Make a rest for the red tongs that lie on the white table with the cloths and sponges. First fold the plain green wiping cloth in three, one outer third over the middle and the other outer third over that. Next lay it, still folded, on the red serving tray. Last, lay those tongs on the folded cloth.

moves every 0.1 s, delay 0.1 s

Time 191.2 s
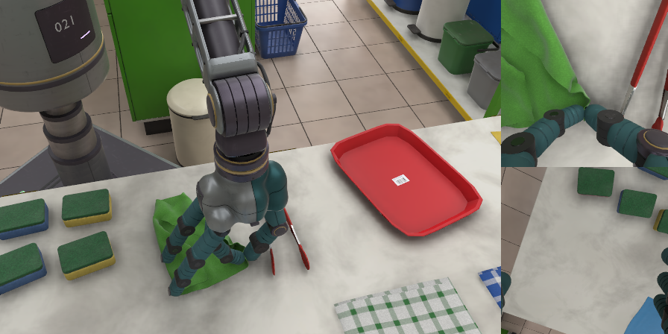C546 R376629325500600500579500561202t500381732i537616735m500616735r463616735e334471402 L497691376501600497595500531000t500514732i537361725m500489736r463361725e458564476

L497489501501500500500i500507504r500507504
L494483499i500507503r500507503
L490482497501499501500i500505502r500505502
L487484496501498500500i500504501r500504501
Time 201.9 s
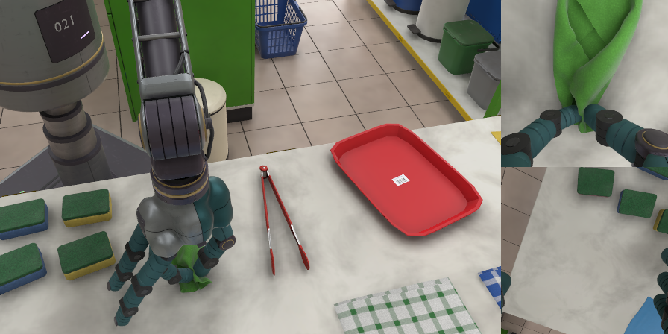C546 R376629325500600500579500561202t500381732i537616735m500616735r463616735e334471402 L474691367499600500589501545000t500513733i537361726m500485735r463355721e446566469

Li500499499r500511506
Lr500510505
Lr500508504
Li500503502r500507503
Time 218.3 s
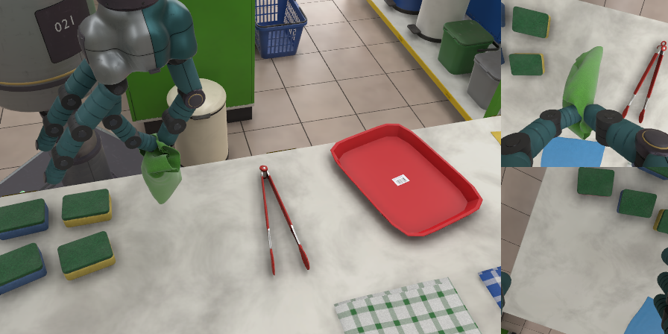C546 R376629325500600500579500561202t500381732i537616735m500616735r463616735e334471402 L464627389500600500591500542000t500513732i537336706m500485735r463336706e461500495

L509399479e483487494
L506421485
L495516507
L491599525
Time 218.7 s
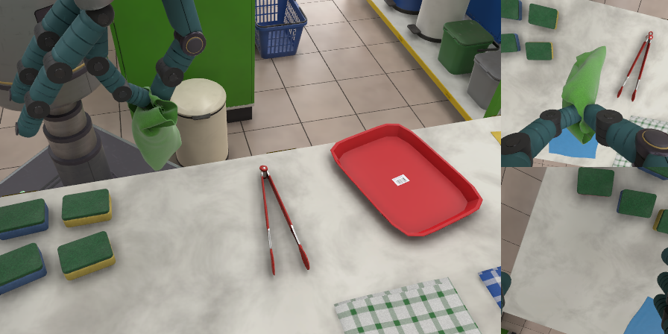C546 R376629325500600500579500561202t500381732i537616735m500616735r463616735e334471402 L466601384500600499591500542000t500513732i537336706m500485735r463336706e457494495

L497554514
L505452491
L507396479
L498471499e498503495
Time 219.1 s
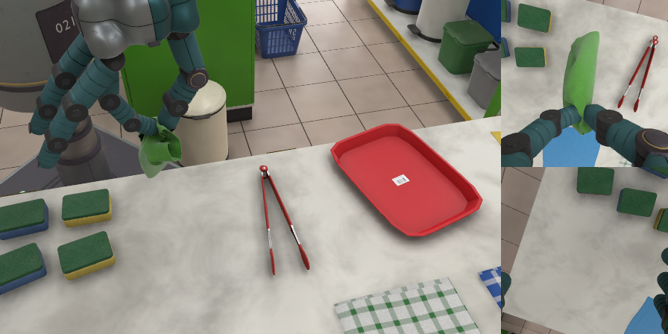C546 R377629325500600500579500561202t500381732i537616735m500616735r463616735e334472402 L466608384501600499591500542000t500513732i537336706m500485735r463337706e459497495

L492573519
R502500500 L494588520
L502495499
R499497501 L507402480
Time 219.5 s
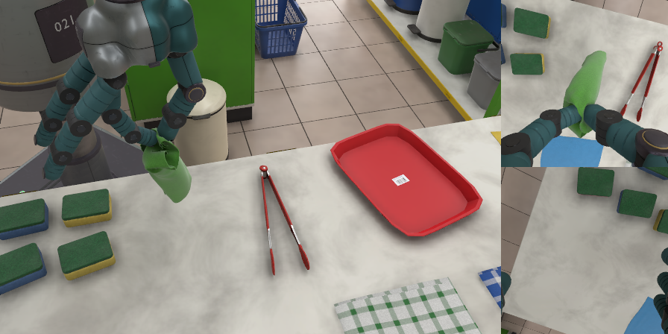C546 R377630325500600500579500561202t500381732i537616735m500616735r463616735e334472402 L465625388501600501591499542000t500513732i537336706m500485735r463337706e460500494

L501432490
L493535513
R501499501 L491607526e520533496
L498554512e511519498
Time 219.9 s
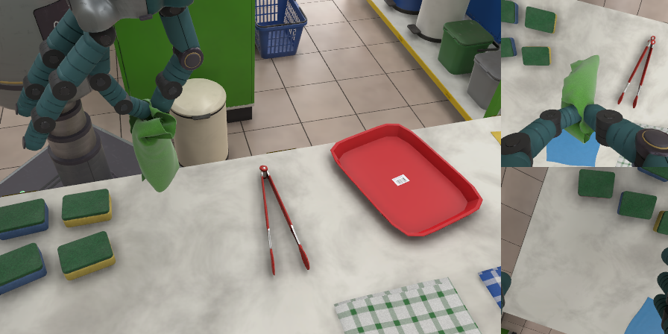C546 R375629326500600500579500561202t500381732i537616735m500616735r463616735e334471402 L464614387500600500591499542000t500513732i537336706m500485735r463336706e458495495

L503475496
R498496503 L501457494
L496500506
R498498503 L496536511
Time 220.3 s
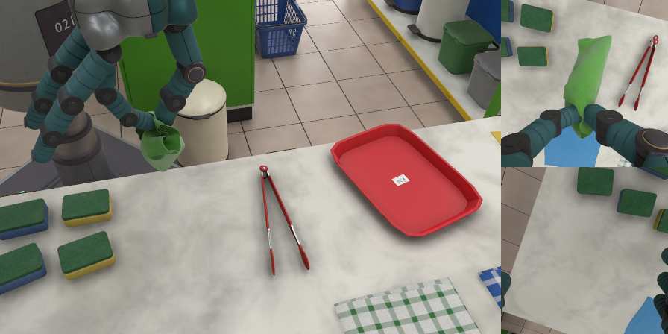C546 R376629325500600500579500561202t500381732i537616735m500616735r463616735e334472402 L465614387500600500591500542000t500513732i537336706m500485735r463336706e459496496

R502499500 L498535508
L498519506
L498505504
hold
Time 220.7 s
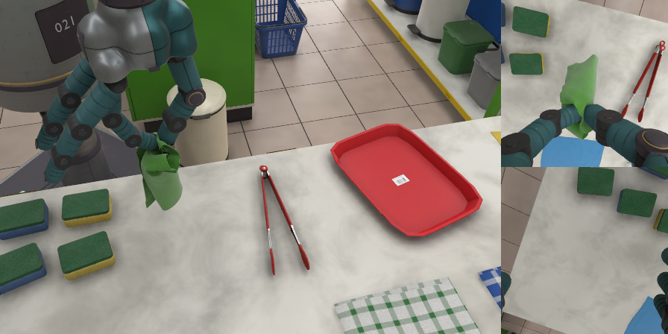C546 R377629325500600500579500561202t500381732i537616735m500616735r463616735e334472402 L464627389501600500591499542000t500513732i537336706m500485735r463336706e461500495

hold
L500498502
hold
hold
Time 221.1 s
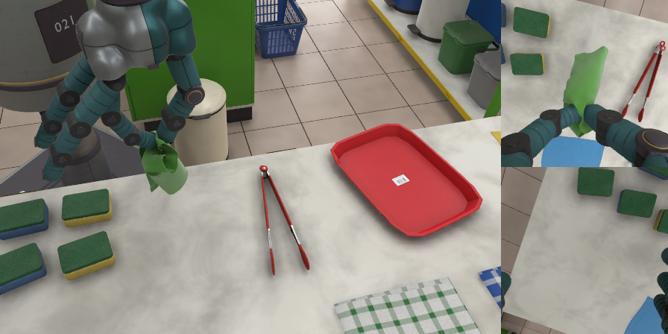C546 R376629325500600500579500561202t500381732i537616735m500616735r463616735e334472402 L464626389500600500591500542000t500513732i537336706m500485735r463336706e461500495

hold
L499498502
hold
hold
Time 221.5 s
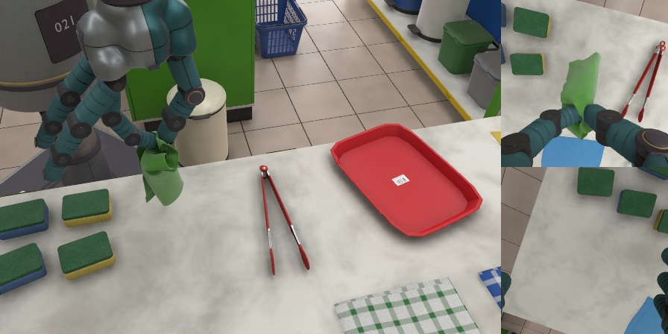C546 R376629325500600500579500561202t500381732i537616735m500616735r463616735e334472402 L464626389500600500591500542000t500513732i537336706m500485735r463336706e461500495

hold
hold
hold
hold
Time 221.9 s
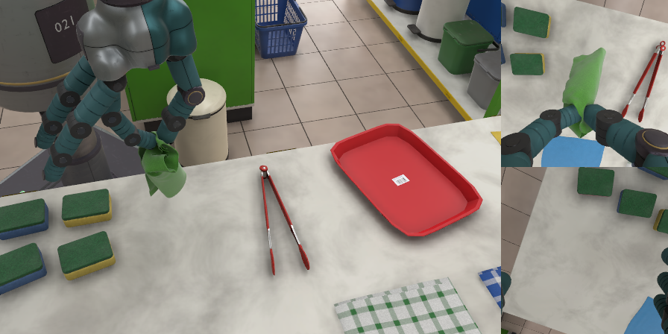C546 R376629325500600500579500561202t500381732i537616735m500616735r463616735e334472402 L464626389500600500591500542000t500513732i537336706m500485735r463336706e461500495

hold
hold
hold
hold
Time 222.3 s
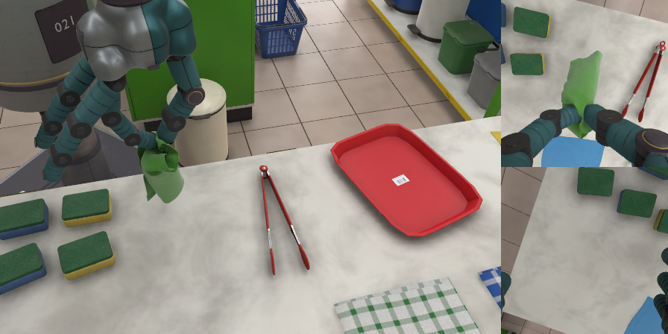C546 R376629325500600500579500561202t500381732i537616735m500616735r463616735e334472402 L464626389500600500591500542000t500513732i537336706m500485735r463336706e461500495

hold
hold
hold
hold
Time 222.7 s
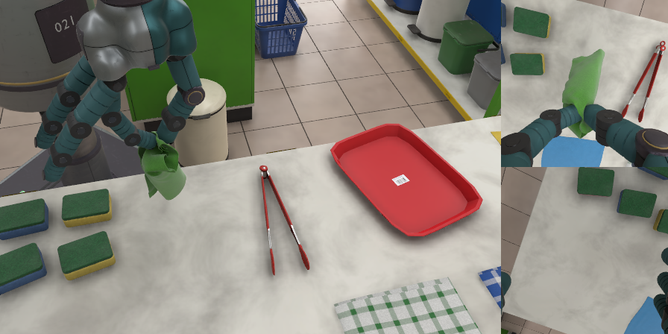C546 R376629325500600500579500561202t500381732i537616735m500616735r463616735e334472402 L464626389500600500591500542000t500513732i537336706m500485735r463336706e461500495

hold
hold
hold
hold
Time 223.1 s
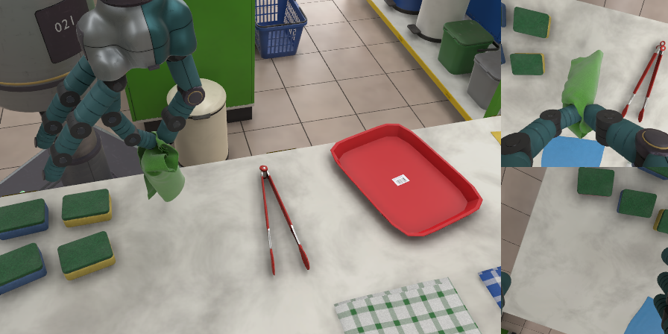C546 R376629325500600500579500561202t500381732i537616735m500616735r463616735e334472402 L464626389500600500591500542000t500513732i537336706m500485735r463336706e461500495

hold
hold
hold
hold
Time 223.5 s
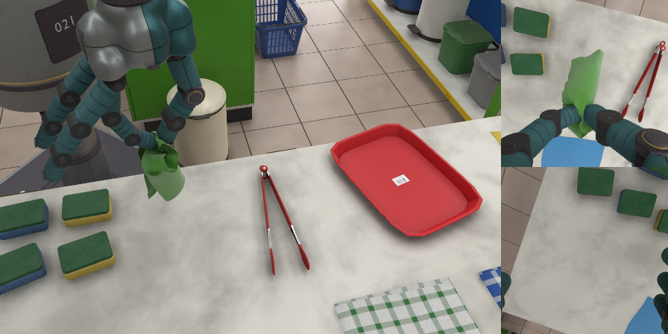C546 R376629325500600500579500561202t500381732i537616735m500616735r463616735e334472402 L464626389500600500591500542000t500513732i537336706m500485735r463336706e461500495

hold
hold
hold
hold
hold
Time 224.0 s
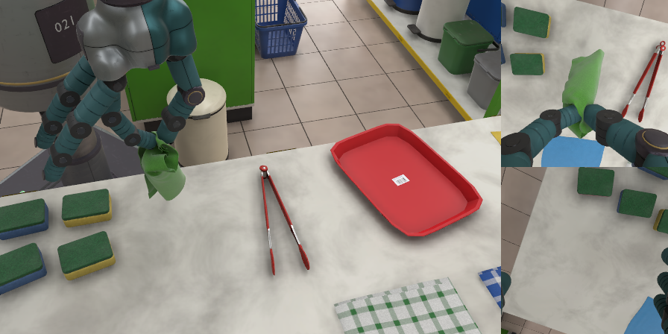C546 R376629325500600500579500561202t500381732i537616735m500616735r463616735e334472402 L464626389500600500591500542000t500513732i537336706m500485735r463336706e461500495

hold
hold
hold
L505450490
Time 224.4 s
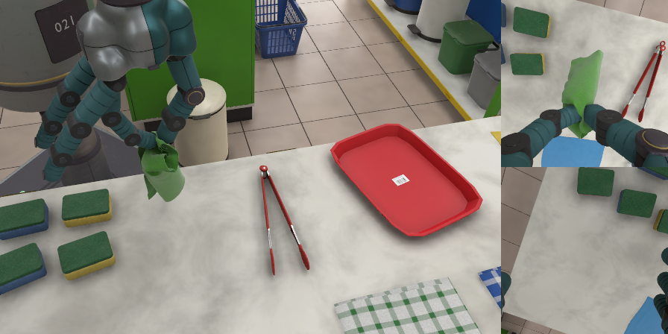C546 R376629325500600500579500561202t500381732i537616735m500616735r463616735e334472402 L464626389500600500591500542000t500513732i537336706m500485735r463336706e461500495

L510401479
L507409481
L496506505e502510494
L491595523
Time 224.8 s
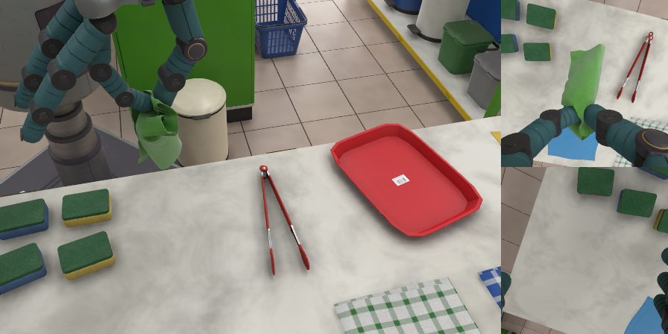C546 R376629325500600500579500561202t500381732i537616735m500616735r463616735e334471402 L466599383500600499591501542000t500513732i537336706m500485735r463336706e456494495

L495578519
L502482498
L507395479
L502426489
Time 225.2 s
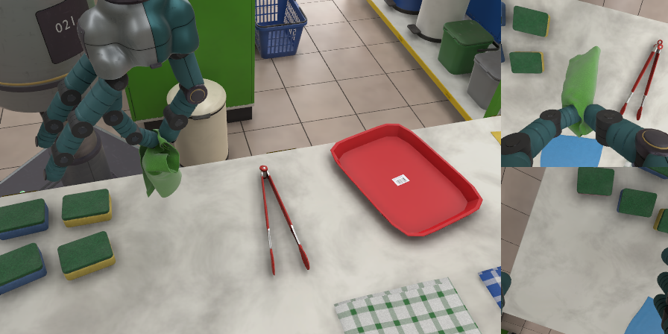C546 R377630325500600500579500561202t500381732i537616735m500616735r463616735e334472402 L465620387501600501591499542000t500513732i537336706m500485735r463337706e460498495

L495526510
R501500501 L492608525e520532496
L497563514
L504463494
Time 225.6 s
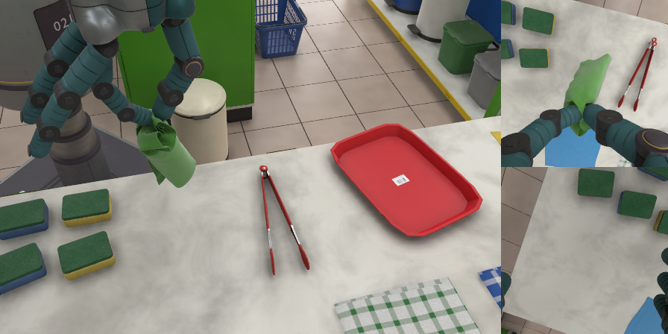C546 R376629326500600500579500561202t500381732i537616735m500616735r463616735e334471402 L464618388501600501591499542000t500513732i537336706m500485735r463336706e459499494

R497495503 L507388477
L500444493
R497498503 L493546514
L492613526e521532497
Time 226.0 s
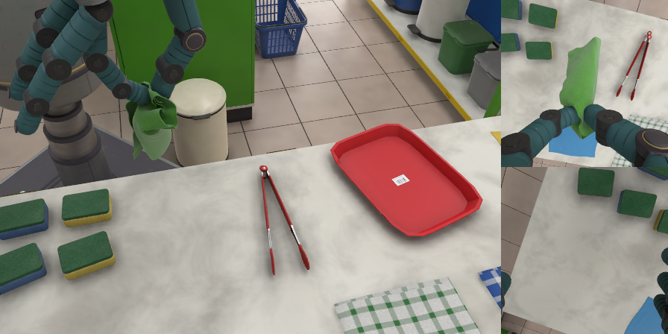C546 R376629325500600500579500561202t500381732i537616735m500616735r463616735e334471402 L466597383500600499591501542000t500513732i537336706m500485735r463336706e456493495

R505500499 L498558513
L502477497
R498496503 L501455494
R495496504 L496497505
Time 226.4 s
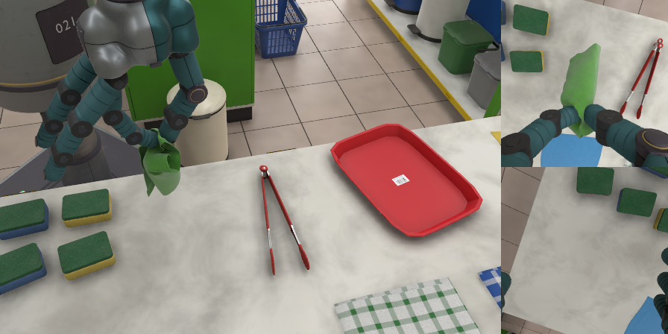C546 R377630325500600500579500561202t500381732i537616735m500616735r463616735e334472402 L465620387501600500591499542000t500513732i537336706m500485735r463337706e460498495

L496535511
R502500500 L498537508
L499521506
hold
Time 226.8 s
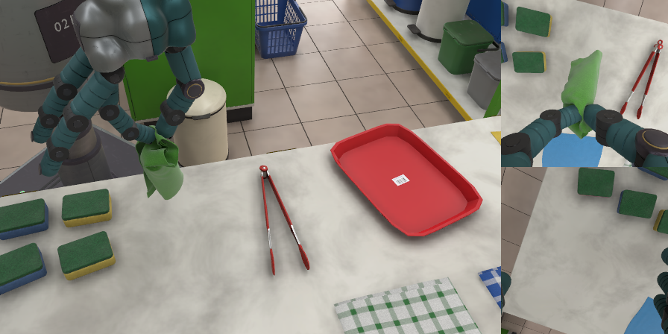C546 R376629325500600500579500561202t500381732i537616735m500616735r463616735e334472402 L464624389501600500591499542000t500513732i537336706m500485735r463336706e460500495

hold
L499497503
hold
R500498501
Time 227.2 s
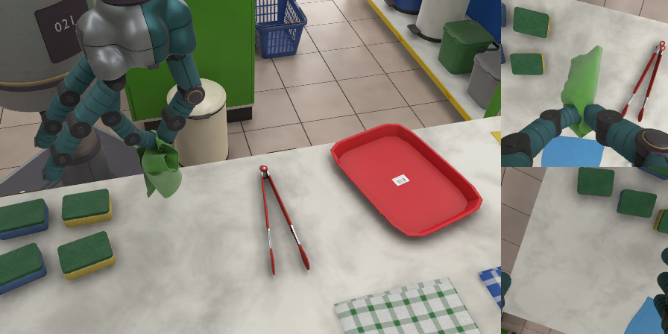C546 R376629325500600500579500561202t500381732i537616735m500616735r463616735e334471402 L464626389500600500591500542000t500513732i537336706m500485735r463336706e461500495

hold
L499498502
hold
hold
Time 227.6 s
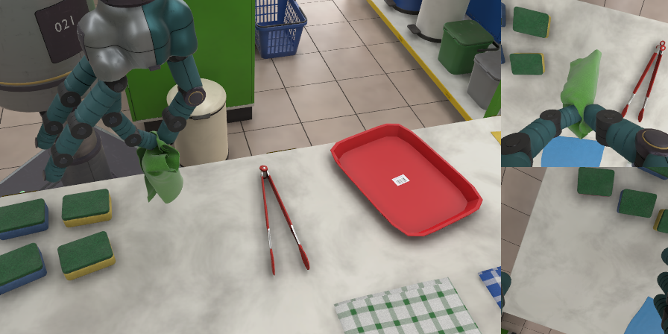C546 R376629325500600500579500561202t500381732i537616735m500616735r463616735e334472402 L464626389500600500591500542000t500513732i537336706m500485735r463336706e461500495

hold
hold
hold
hold
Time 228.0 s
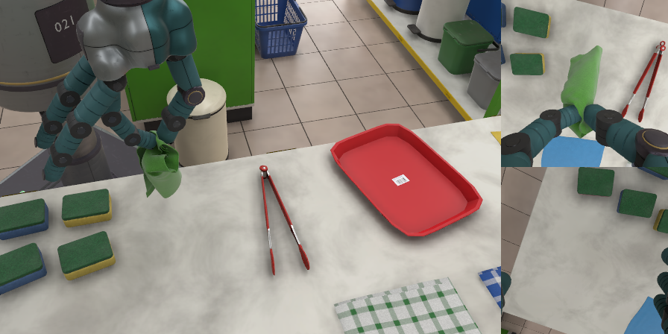C546 R376629325500600500579500561202t500381732i537616735m500616735r463616735e334472402 L464626389500600500591500542000t500513732i537336706m500485735r463336706e461500495

hold
hold
hold
hold
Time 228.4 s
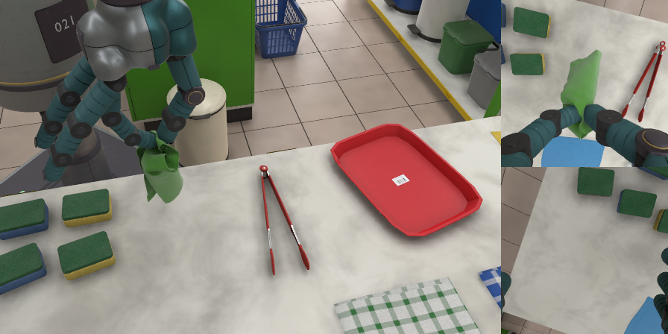C546 R376629325500600500579500561202t500381732i537616735m500616735r463616735e334472402 L464626389500600500591500542000t500513732i537336706m500485735r463336706e461500495

hold
hold
hold
hold
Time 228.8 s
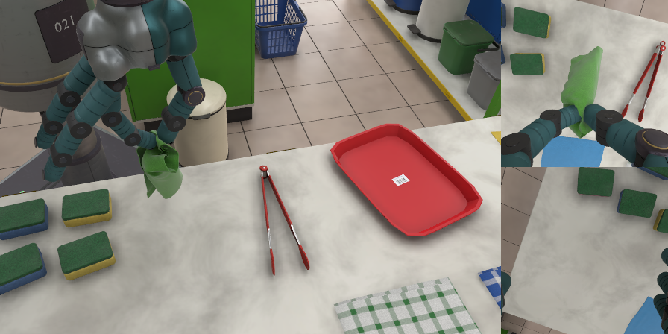C546 R376629325500600500579500561202t500381732i537616735m500616735r463616735e334472402 L464626389500600500591500542000t500513732i537336706m500485735r463336706e461500495

hold
hold
hold
hold
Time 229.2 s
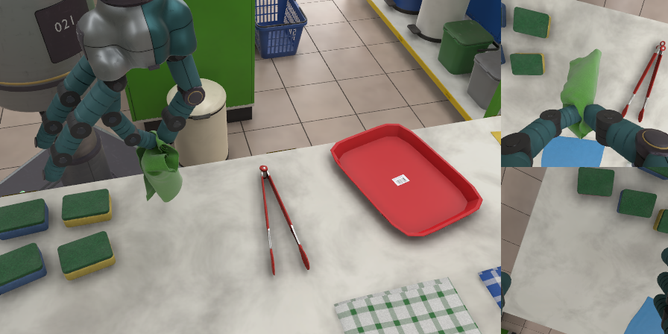C546 R376629325500600500579500561202t500381732i537616735m500616735r463616735e334472402 L464626389500600500591500542000t500513732i537336706m500485735r463336706e461500495

hold
hold
hold
hold
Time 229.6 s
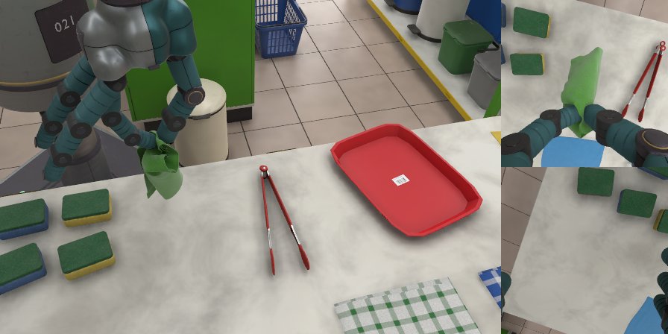C546 R376629325500600500579500561202t500381732i537616735m500616735r463616735e334472402 L464626389500600500591500542000t500513732i537336706m500485735r463336706e461500495

hold
hold
hold
hold
hold
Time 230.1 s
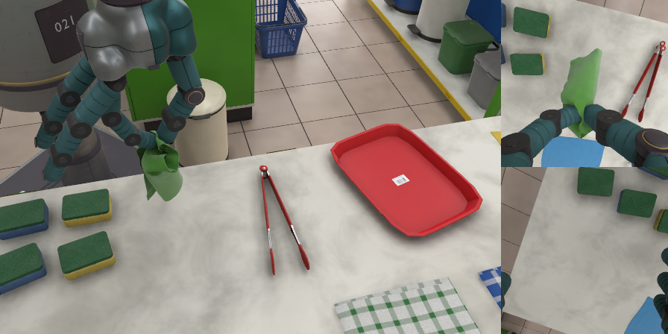C546 R376629325500600500579500561202t500381732i537616735m500616735r463616735e334472402 L464626389500600500591500542000t500513732i537336706m500485735r463336706e461500495

hold
L480498493
L466498487
L485498496
R498498501 L526498514
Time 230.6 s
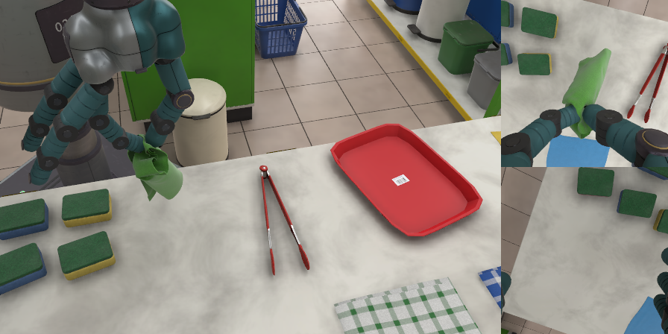C546 R376629325500600500579500561202t500381732i537616735m500616735r463616735e334472402 L457626387500600500591500542000t500513732i537336706m500485735r463336706e458500492

L555499527
R501497503 L551499526
R501498503 L514498508e510508504
L471498488
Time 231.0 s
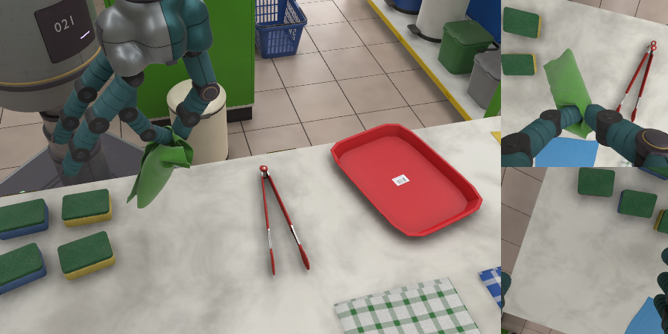C546 R376629325500600500579500561202t500381732i537616735m500616735r463616735e333471402 L472626393501600500591499542000t500513732i537336706m500485735r463336706e464499499

L443498475
L447498478
L486498496
L528498516
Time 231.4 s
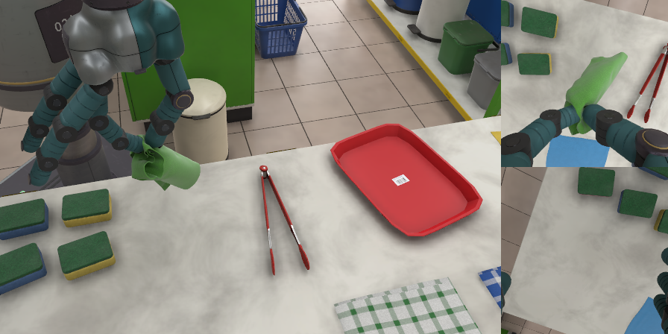C546 R376630325500600500579500561202t500381732i537616735m500616735r463616735e334472402 L457626386500600500591500542000t500513732i537336706m500485735r463336706e458500492

L556498528
R502496503 L550498525
L512498507
L470498487
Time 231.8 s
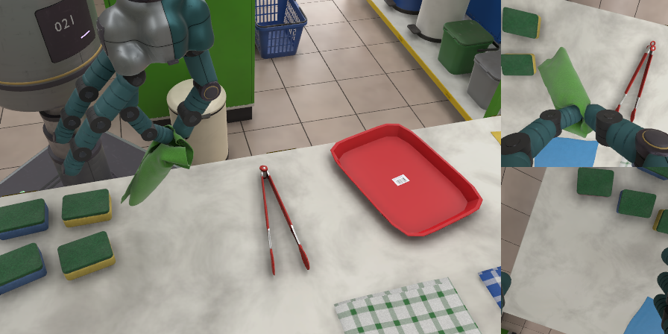C546 R377629326500600500579500561202t500381732i537616735m500616735r463616735e334471402 L473626394500600500591500542000t500513732i537336706m500485735r463336706e465500499

R497500500 L443498475
L448498478
L486498496
R502496503 L528498516e515506510
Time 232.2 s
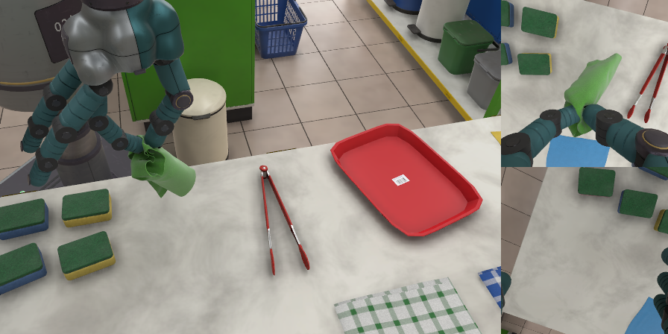C546 R376630325500600500579500561202t500381732i537616735m500616735r463616735e334472402 L457626386500600500591500542000t500513732i537336706m500485735r463336706e458500492

L556498528
L551498526
L514498507
L475498490
